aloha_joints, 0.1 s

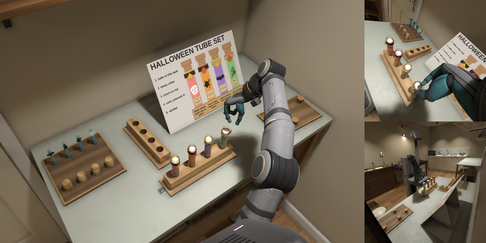R joints 75 34 39 61 7 89 -57, 393 -295 211, -26 12 -96, 91 36 -20, 6, tips 13 26 105, 13 53 105, 5 36 62. Torso joints 503. Base. Camera -69 240 960, 55 -39 -74, -58 -82 0
[1.302, 0.585, 0.682, 1.062, 0.122, 1.549, -1.003, 0.08, 0.013, 0.026, 0.105, 0.013, 0.053, 0.105, 0.005, 0.036, 0.062, 0.503, 0.000, 0.000, 0.000]

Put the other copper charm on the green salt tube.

[1.302, 0.585, 0.682, 1.062, 0.122, 1.548, -1.003, 0.37, 0.012, 0.005, 0.106, 0.012, 0.077, 0.106, 0.005, 0.036, 0.062, 0.503, 0.000, 0.000, 0.000]
